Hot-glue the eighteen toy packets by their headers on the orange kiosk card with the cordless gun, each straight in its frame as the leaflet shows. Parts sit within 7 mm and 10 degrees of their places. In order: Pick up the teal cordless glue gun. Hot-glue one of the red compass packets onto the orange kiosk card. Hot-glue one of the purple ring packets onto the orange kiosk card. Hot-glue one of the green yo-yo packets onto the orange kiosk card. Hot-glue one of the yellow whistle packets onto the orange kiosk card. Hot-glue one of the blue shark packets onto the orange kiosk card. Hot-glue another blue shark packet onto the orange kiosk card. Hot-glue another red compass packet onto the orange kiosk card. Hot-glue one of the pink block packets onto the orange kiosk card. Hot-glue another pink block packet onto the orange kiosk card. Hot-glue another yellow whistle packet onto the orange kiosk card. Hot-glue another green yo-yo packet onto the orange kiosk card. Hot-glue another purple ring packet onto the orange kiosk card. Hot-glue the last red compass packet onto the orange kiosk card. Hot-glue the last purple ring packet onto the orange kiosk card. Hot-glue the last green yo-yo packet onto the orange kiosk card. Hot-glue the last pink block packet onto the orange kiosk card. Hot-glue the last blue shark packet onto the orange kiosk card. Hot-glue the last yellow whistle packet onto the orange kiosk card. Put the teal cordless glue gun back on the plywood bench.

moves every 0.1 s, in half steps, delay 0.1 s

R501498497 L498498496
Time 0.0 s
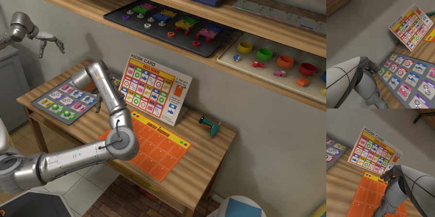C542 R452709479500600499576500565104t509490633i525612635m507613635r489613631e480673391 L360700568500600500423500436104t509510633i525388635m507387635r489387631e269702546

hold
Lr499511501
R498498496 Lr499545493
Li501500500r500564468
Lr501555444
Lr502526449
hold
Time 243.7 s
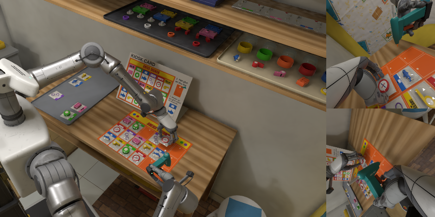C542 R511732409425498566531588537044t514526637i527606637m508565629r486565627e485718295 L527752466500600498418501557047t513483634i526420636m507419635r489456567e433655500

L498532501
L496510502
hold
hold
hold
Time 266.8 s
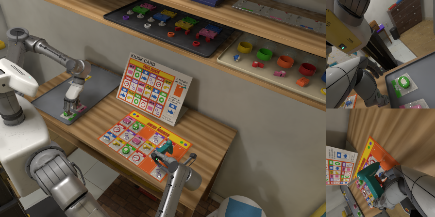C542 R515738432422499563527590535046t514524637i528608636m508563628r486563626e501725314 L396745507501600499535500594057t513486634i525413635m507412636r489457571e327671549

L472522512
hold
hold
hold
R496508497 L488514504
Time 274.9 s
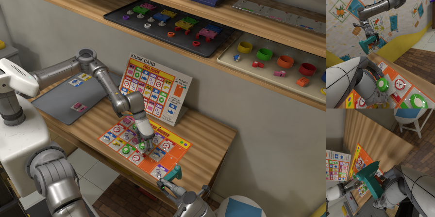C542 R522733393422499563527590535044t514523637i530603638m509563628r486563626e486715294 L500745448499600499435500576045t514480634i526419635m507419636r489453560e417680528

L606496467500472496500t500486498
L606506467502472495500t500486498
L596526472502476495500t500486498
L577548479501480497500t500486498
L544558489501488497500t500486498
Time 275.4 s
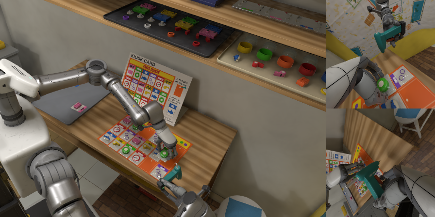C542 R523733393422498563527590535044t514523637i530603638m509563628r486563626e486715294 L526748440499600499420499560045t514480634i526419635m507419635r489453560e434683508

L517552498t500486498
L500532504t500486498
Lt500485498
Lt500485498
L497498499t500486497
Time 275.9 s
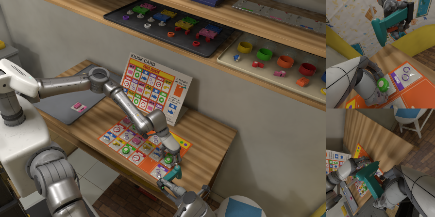C542 R522733393422499563527590535044t514523637i530603638m509563628r486563626e486715294 L530757439500600500418500557044t514480634i526419635m507419635r489453560e437690502

Lt500486497
L498502501499498498500t500486497
L497504504t500486498
L496508502t500486498
L496508502t500486498
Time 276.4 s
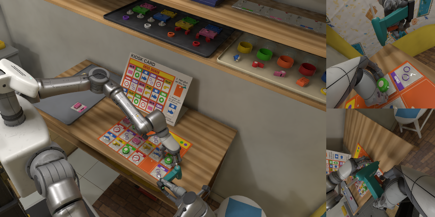C542 R522733393422498563527590535044t514523637i530603638m509563628r486563626e486715294 L530758439501600499418501557045t514480634i526419635m507419635r489453560e437691503

L496508500t500486498
L496504502t500486498e505498493
Lt500486498
Lt500485498
L497498499t500486498
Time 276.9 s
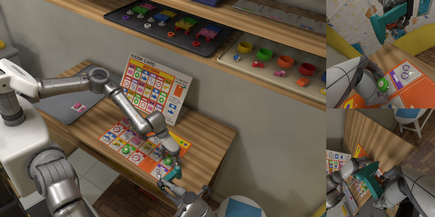C542 R522733393422498563527590535044t514523637i530603638m509563628r486563626e486715294 L530760439501600500418501557045t513480634i526419635m507419635r489453560e437691503

Lt500486498
Lt500489498i499505499m499505498
L497500499t500496500i500502500m500502500
Lt500501500i500499500m500499500
hold
Li500499500m500499500
L496496500t500501500i500499500m500499500
L496490500t500501500i500498500m500498500
L496476500t500502500
L494460501t500501500r500501501
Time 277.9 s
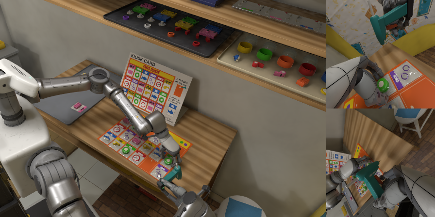C542 R523733393422498563527590535044t514523637i530603638m509563628r486563626e486715294 L530759439501600499418501557050t513483634i526417635m507417636r489453560e437691503

L484440504500504500500t500499500r500502505
R495496503 L468428507500508500500t500499500r500503507
R481496516 L437440516500516500500r500503507
R463496532 L406462527501524502500r500501506e452472569
R444496548 L389482533501528502500e440482577
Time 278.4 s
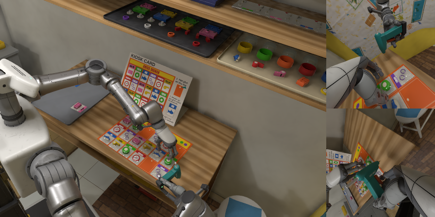C542 R521733395422498563527590535044t514523637i530603637m509563628r486563626e486715294 L521746441501600500422501563050t513483634i526416635m507416636r489457568e433683509

R433496558 L386492535499530503500e439486571
R431500564 L387502537499530503500r500500501e434496569
R432498566 L388498541499532503500e433492563
R430498566 L388498545499532503500r500500501
R429500567 L387498548499532503500
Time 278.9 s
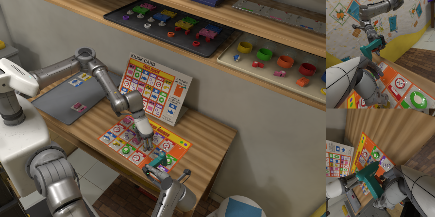C542 R505733411422498562526590535044t514523637i530603637m509563628r486563626e486716295 L494744451502600500441501581050t513483634i526416635m507416636r489456571e416679529

R431504568 L390498549499532503500
R436512564 L391502550500532504500
R455526543 L396504555502532504500e422498541
R475534522 L395502558501532502500e415500541
R490526507 L396500561499532503500e415504536
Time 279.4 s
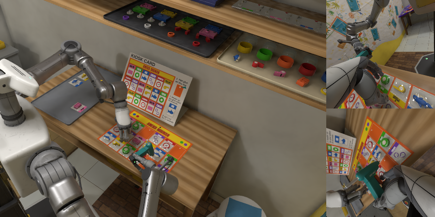C542 R491737426422498562526590535044t514523637i530603637m509563628r486563626e491720300 L467744465502600500466501594050t513483634i526416635m507416636r489456571e395679543

L396498566499532503500e411500532
L399502567500532504500
L402502567502532504500
L404500571502532504500
L405502575499532503500e414494512
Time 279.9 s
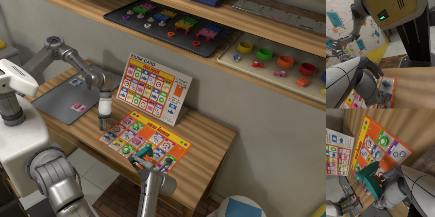C542 R490740426422498563527590535044t514523637i530603637m509563628r486563626e490721301 L442744482501600500492500600050t513483634i526416635m507416636r489456571e372680551

L409502577499532503500
L414502579501532502500
L417500580502532504500
L418498582502532504500e440486497
L420498585502530504500
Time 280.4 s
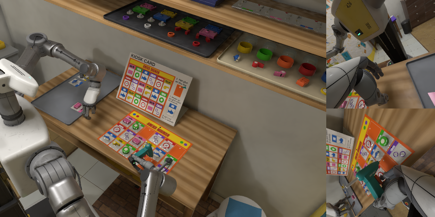C542 R490740426422498563527590535044t514523637i530603637m509563628r486563626e490721301 L421745502501600499520500598050t513483634i526416635m507416636r489456571e350678553

L422498589501530502500
L424500590501530502500
L431504586502528504500
L445518568502522504500
L463528546502516504500e490502498
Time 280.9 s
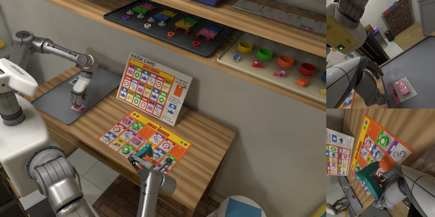C542 R490740426422498563527590535044t514523637i530603637m509563628r486563626e490721301 L403745524501600499544500590050t513483634i526416635m507416636r489456571e334676551

L480524523e503504501
hold
hold
hold
R496506497499498503500 L485520505t500503500i500497500m499497500
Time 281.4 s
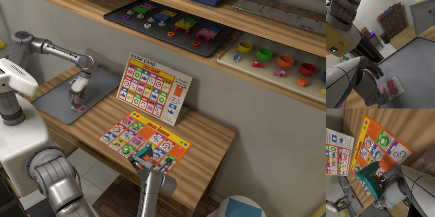C542 R490740426422499563527590535044t514523637i530603637m509563628r486563626e490721301 L399749528500600500548500588050t513483634i526416635m507416636r489456571e333676551

R495514498496494504500 L475542508500502500500
R496516500496494504500 L477552507i500497500
R498512501497496504500 L488544504m500499500
R500506500498498501500 L496526500
hold
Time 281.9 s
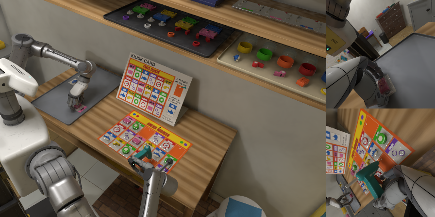C542 R490743426420497560522592534044t514523637i530603637m509563628r486563626e491723302 L396759530499600499549501587056t513485634i526413635m507413636r489456571e331680551

R499498498
hold
Rt504524495i496509497
Rt507535491i497503499
Rt508542488i498483502
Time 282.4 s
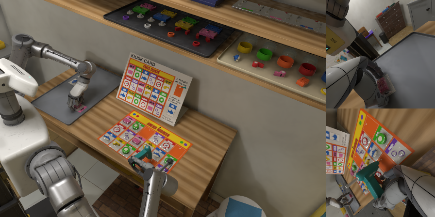C542 R490743426420498560522592533046t514522637i528605637m509562628r486563626e491723303 L396759530499600500549501587056t513485634i526413635m507413636r489456571e331681551

Rt508542489i502479503
Ri501479502
Ri499479499
Ri498479498
Rt508541489i498480497
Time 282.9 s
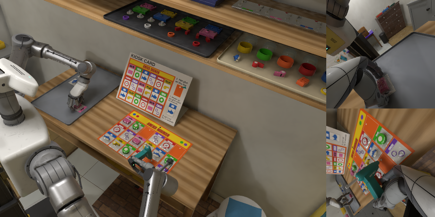C542 R490743426420498560522592533032t514522637i528578640m509562627r487563626e491723303 L396759530499600500549501587056t513485634i526413635m507413636r489456571e331681551

Ri497480496
hold
hold
Rt505529493 Lt501496500i500504500m500504500
Rt507537491 Lt501495500i500505500m500505500
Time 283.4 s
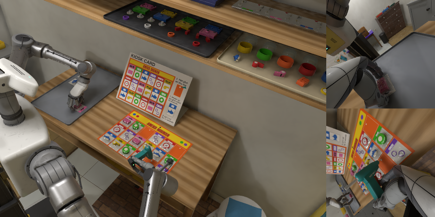C542 R490743426420498560522592533029t513521637i528571639m509561627r487562626e491723303 L396759530499600500549501587056t513485634i526413635m507413636r489456571e331681551

Rt508543488 Lt501495500i500505500m500505500
Rt508543489i498488497 L499496498t501496500i500505500m500505500
Rt508543489 L499486498t500501500i500505500m500506500
L497472499t500498500i500501500m500501500
L497454499t501491499i500502500m500502499r500500498
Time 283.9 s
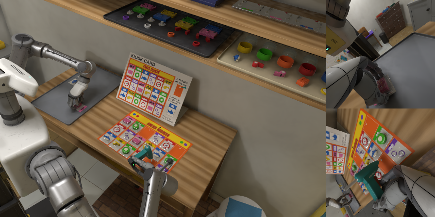C542 R490743426420498560522592533029t513519637i528569639m509559626r487561625e491723303 L396758530499600500549500587047t513483634i526420636m507420636r489456571e331680551

L497440499t501484497i499503499m500503498r500500497
L500440500t501484497i499506499m500506498r500500497
L498450501t501485498i499509499m500509498r500500497
L498470501t501486498r500500497
L497488499500500500500t501486498r500500497
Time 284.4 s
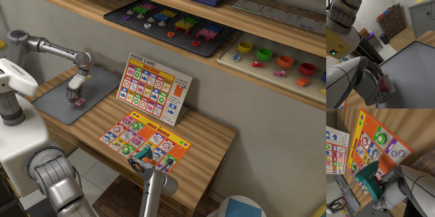C542 R490743426420498560522592533029t513519637i528569639m509559626r487561625e491723303 L396744530500600500549500587044t514480634i526419636m507419635r489456568e329674550

Lt501485497r500500497
Lt501484497i499507498r500499497
Rt505529495i501508501 Lt501484497r500499497
Rt508543489i502519501 Lt501485497r500499497
Ri502520501 Lt501485497
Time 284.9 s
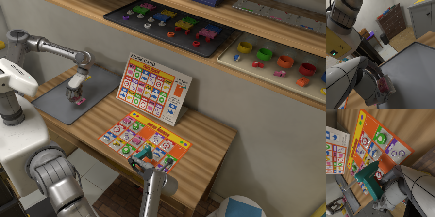C542 R490743426420498560522592533031t513519637i529573639m509560627r487561625e491723303 L396744530500600500549500587044t514480634i526420635m507419635r489455563e328674550

Ri496521499 Lt501485497r500499498
Rt508543488i494521497 Lt501485497
Ri495519496 Lt501485498r500498499
Rt508543487i501514496 Lt501485498
Rt508543487i503506498 Lt501485498
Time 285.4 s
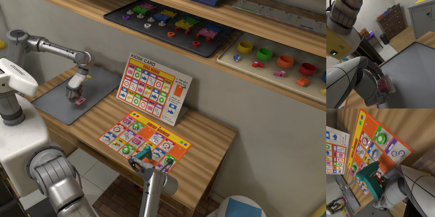C542 R490743426420498560522592533045t514522637i526603637m509562627r486563626e491723303 L396744530500600500549500587044t514480634i526420635m507420635r489454560e328674550

Rt508543487i503504499 Lt501484497
Lt501484497
Lt501484497
Lt501485497
Lt501485497
R497494499 L501498497t501485497
R497476499 L512498483500494500500t501484497
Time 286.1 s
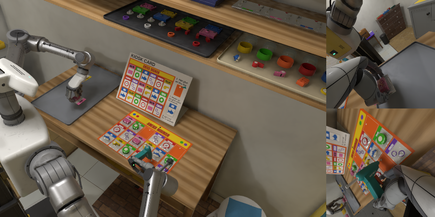C542 R490743426420498560522592533046t514522637i529607637m509562627r486563626e491723303 L396744530500600500549500587044t514480634i525420635m507420635r489453560e328674550

R500456496 L524498463500488500500t501484498e518496504
R515450481 L542498441500480500500t501485498
R533456463 L558498424499474498500t501485498
R550474448 L569498411499468498500t501484497i500507499
R560490441 L574500407499466498500t501484497
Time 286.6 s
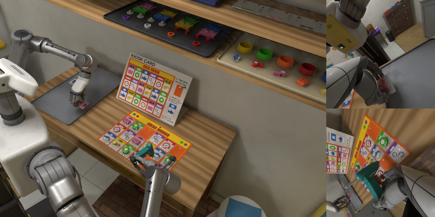C542 R493735423420498560523592533046t514522637i529607637m509562627r486563626e492717300 L404744519499600500537500593044t513480634i525420635m507420635r489453560e334674551

R563498439 L575500409499466498500t501484497e561512510
R563500439 L576498410499466498500t501485497e566504507
R560500441500498500500 L579496413498466496500t501485497
R554498443 L583498416498464496500t501485497
R545496452 L584496417498464496500t501485497
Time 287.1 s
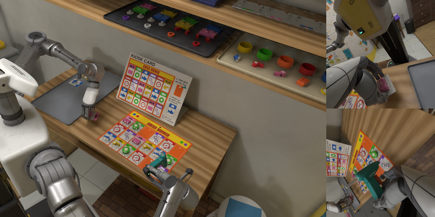C542 R509734407420498560522592533046t514522637i529607637m509562627r486563626e489714296 L423744496499600501509500600044t514480634i526420635m507420635r489453560e351677553

R534498465 L584496417498464496500t501485498e584506493
R517498480 L586496418498464496500t501485498e587498490
R505498493 L587496420498464496500t501485498
L588498422498466496500t501484497
L589500424500466496500t501484497
